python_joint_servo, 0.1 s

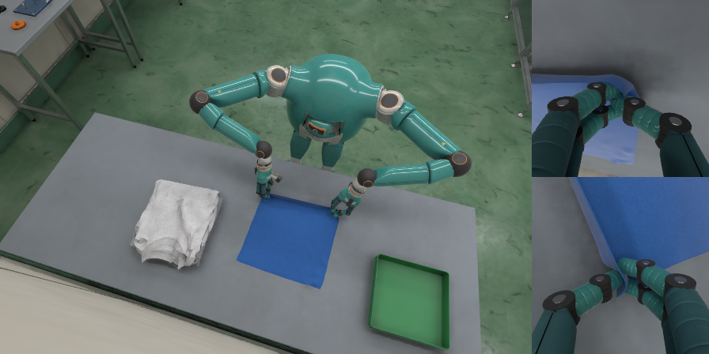R joints 102 76 -89 131 -119 60 -76, 468 -158 29, 36 17 -92, 91 -29 31, 0, tips 0 -5 143, 12 5 145, -12 6 145. L joints 98 77 -83 130 -115 57 169, 467 153 30, 33 -24 -91, 13 97 -20, 0, tips 0 -1 142, 12 -4 146, -12 -1 144. Torso joints 407. Base. Camera 997 -12 1218, -45 -13 -88, -29 96 1
right.servo_j([1.782, 1.320, -1.550, 2.295, -2.074, 1.042, -1.332])
right.gripper.move(0.000)
right.move_thumb(0.000, -0.005, 0.143)
right.move_index(0.012, 0.005, 0.145)
right.move_middle(-0.012, 0.006, 0.145)
left.servo_j([1.703, 1.340, -1.457, 2.274, -2.007, 1.001, 2.943])
left.gripper.move(0.000)
left.move_thumb(0.000, -0.001, 0.142)
left.move_index(0.012, -0.004, 0.146)
left.move_middle(-0.012, -0.001, 0.144)
torso.move(0.407)
base.move(0.000, 0.000, 0.000)

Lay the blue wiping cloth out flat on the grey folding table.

right.servo_j([1.784, 1.323, -1.550, 2.296, -2.072, 1.041, -1.334])
right.move_thumb(0.000, 0.008, 0.137)
right.move_index(0.012, -0.004, 0.141)
right.move_middle(-0.012, -0.004, 0.141)
left.servo_j([1.705, 1.343, -1.457, 2.275, -2.005, 1.003, 2.941])
left.move_thumb(0.000, -0.010, 0.137)
left.move_index(0.012, 0.007, 0.141)
left.move_middle(-0.012, 0.007, 0.141)
base.move(-0.024, 0.000, 0.000)
